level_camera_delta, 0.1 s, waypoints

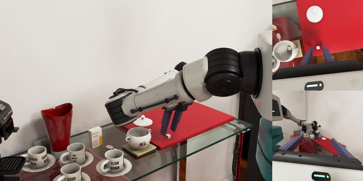R 592 348 1101, -99 7 13, 14 5 99, 128. L 113 587 1176, -18 95 24, 81 0 59, 40. Camera 638, -1 34 94, 100 2 0

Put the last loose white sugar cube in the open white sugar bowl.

R500500500 L497518505500500500500
